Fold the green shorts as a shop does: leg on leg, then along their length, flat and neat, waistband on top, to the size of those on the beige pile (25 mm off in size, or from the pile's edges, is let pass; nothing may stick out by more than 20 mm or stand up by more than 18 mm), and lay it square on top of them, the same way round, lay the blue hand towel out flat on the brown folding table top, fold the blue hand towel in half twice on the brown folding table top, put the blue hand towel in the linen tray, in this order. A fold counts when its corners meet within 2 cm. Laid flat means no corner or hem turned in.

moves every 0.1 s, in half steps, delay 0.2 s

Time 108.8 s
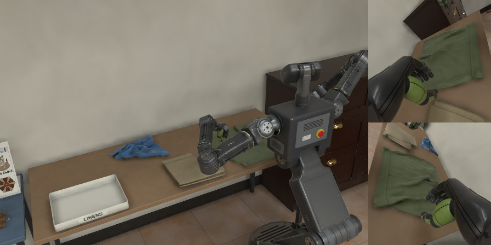C527 R661748732479598502403479510031t515524624i521570625m504570625r487570622l473572609e732651699 L542748679512598517443521420031t515476624i521431625m504430625r488430621l473428610e516721580

hold
B500502498
R500500500 B498507492
B495515483
B492524473
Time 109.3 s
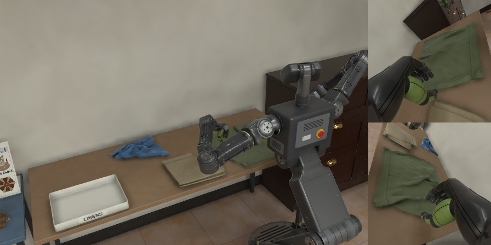C527 R661748731479598502403479511031t515524624i521570625m504570625r487570622l473572609e732651698 L542748679512598517443521421031t515476624i521431625m504430625r488430621l473428610e515721580

L495500493 B490533464
B489541456
B488547448
B486553441
B485557437
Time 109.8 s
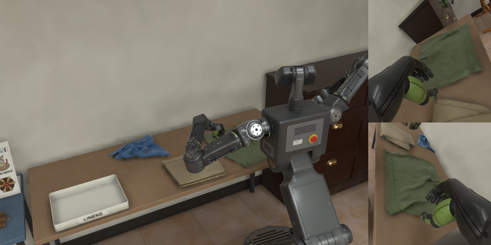C527 R660748716479598505405479523031t515524624i521570625m504570625r487570622l473572609e727651678 L536748679514598516433521429031t515476624i521431625m504430625r488430621l473428610e499722584

B484561433
B484564429
B484566427
B484565429
B484564429
